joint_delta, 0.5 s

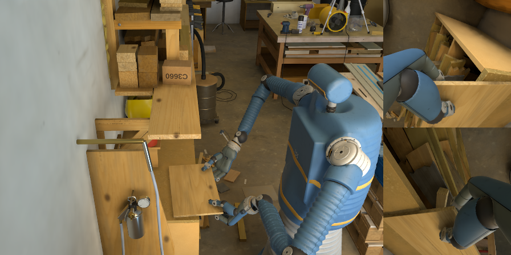R joints 56 77 76 121 -22 14 86, 567 -309 7, 78 63 0, 0 0 -100, 6, tips 27 60 198, 36 91 200, 8 92 199, -22 92 193. L joints 45 40 85 124 -7 55 70, 546 -3 4, 79 -61 -1, 0 -1 100, 6, tips 26 -57 197, 36 -88 199, 7 -89 199, -22 -89 194. Torso joints 254. Camera 707 1497 1353, -3 -87 -50, -100 3 0

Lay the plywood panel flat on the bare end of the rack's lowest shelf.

R508508499510504502495494t503532488i500482493m501490496r500496499 L503504503511497504500494t503469489i500519492m501509496r500505498
